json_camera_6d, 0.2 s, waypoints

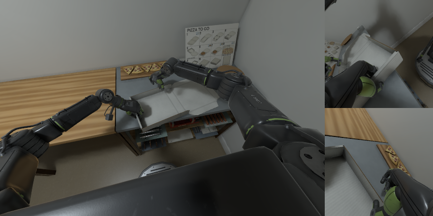R -37 -142 755, 3 59 81, -73 -54 42, 30, tips 16 15 107, 16 78 108, 6 44 74, -10 40 66, -21 39 60. L -159 53 675, -1 56 83, -99 13 -10, 3, tips 17 -46 122, 21 -66 125, 4 -62 123, -12 -60 121, -27 -64 109. Base. Head -13 56. Camera 1432, 0 -55 -83
{"right": {"position": [-0.037, -0.142, 0.755], "rotation": [-0.680, 0.605, -0.413, -0.732, -0.539, 0.417], "gripper": 0.030, "thumb": [0.016, 0.015, 0.107], "index": [0.016, 0.078, 0.108], "middle": [0.006, 0.044, 0.074], "ring": [-0.010, 0.040, 0.066], "little": [-0.021, 0.039, 0.060]}, "left": {"position": [-0.159, 0.053, 0.675], "rotation": [0.162, 0.820, -0.549, -0.987, 0.127, -0.102], "gripper": 0.003, "thumb": [0.017, -0.046, 0.122], "index": [0.021, -0.066, 0.125], "middle": [0.004, -0.062, 0.123], "ring": [-0.012, -0.060, 0.121], "little": [-0.027, -0.064, 0.109]}, "base": [0.000, 0.000, 0.000], "head": [-0.226, 0.984]}

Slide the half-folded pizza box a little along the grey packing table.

{"right": {"position": [-0.037, -0.137, 0.762], "rotation": [-0.680, 0.606, -0.413, -0.733, -0.545, 0.408], "gripper": 0.031, "thumb": [0.016, 0.015, 0.107], "index": [0.016, 0.079, 0.107], "middle": [0.006, 0.044, 0.075], "ring": [-0.010, 0.040, 0.067], "little": [-0.021, 0.039, 0.060]}, "left": {"position": [-0.160, 0.054, 0.676], "rotation": [0.158, 0.819, -0.552, -0.987, 0.123, -0.100], "gripper": 0.000, "thumb": [0.013, -0.067, 0.111], "index": [0.020, -0.045, 0.117], "middle": [0.004, -0.057, 0.121], "ring": [-0.012, -0.060, 0.121], "little": [-0.027, -0.064, 0.109]}, "base": [0.000, 0.000, 0.001], "head": [-0.226, 0.984]}
